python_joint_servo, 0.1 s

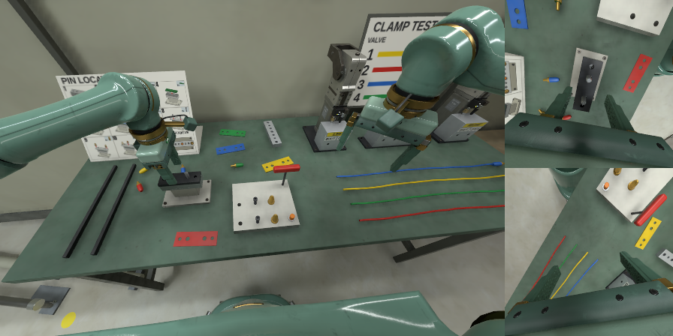R joints 116 67 -96 121 -118 117 -126, 400 -303 214, 0 0 -100, 63 78 0, 110. L joints 88 43 -78 109 126 -118 15, 462 181 136, -1 -2 -100, -100 -1 1, 61. Torso joints 319. Base. Camera 150 -8 500, 63 -6 -77, -10 -100 0
right.servo_j([2.021, 1.176, -1.681, 2.119, -2.054, 2.041, -2.199])
right.gripper.move(0.110)
left.servo_j([1.538, 0.746, -1.370, 1.894, 2.193, -2.062, 0.268])
left.gripper.move(0.061)
torso.move(0.319)
base.move(0.000, 0.000, 0.000)

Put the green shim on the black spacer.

right.servo_j([2.022, 1.175, -1.681, 2.120, -2.054, 2.042, -2.197])
left.servo_j([1.565, 0.834, -1.375, 2.007, 2.240, -2.067, 0.301])
